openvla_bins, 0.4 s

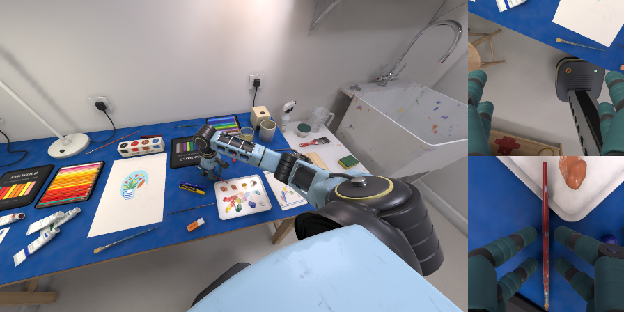R -92 81 709, 3 67 74, -56 63 -54, 16, tips 19 -16 131, 19 16 131, -19 16 131, -19 -16 131. L -503 78 208, 0 66 75, 83 -42 37, 112, tips 19 66 131, 19 -66 131, -19 -66 131, -19 66 131. Base. Head -34 49. Camera 613, 0 -66 -75

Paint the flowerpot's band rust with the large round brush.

128 131 131 126 128 128 35 128 128 128 128 128 128 128 128 128 128 128 128 128 128 128 128 128 128 255 128 128 128 128 128 128 128 128 128 128 128 128 128 128 128 128 128
